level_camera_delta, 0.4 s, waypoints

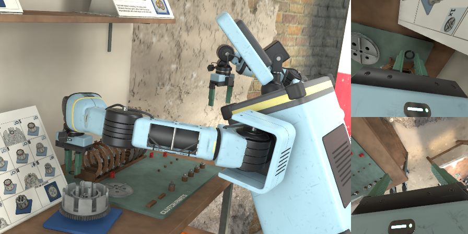R 222 379 1901, 0 100 0, 67 0 74, 110. L -286 541 1394, 0 100 0, -90 0 43, 26. Base. Camera 602, 2 24 97, 100 -9 0

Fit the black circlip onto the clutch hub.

R500500500 L506434494500500500474 B500500500
